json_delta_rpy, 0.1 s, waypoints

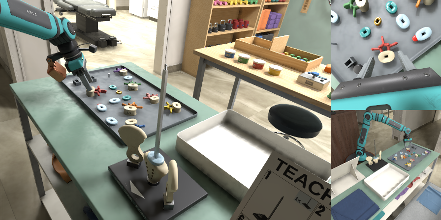R 677 437 812, 36 -17 -92, -42 -91 0, 66. Camera 337 -446 1268, 56 65 -52, 79 -60 10

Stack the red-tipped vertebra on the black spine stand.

{"arm": {"position": {"x": 0.0, "y": 0.0, "z": -18.0}, "rotation": {"roll": 0.0, "pitch": 0.0, "yaw": 1.8}}}
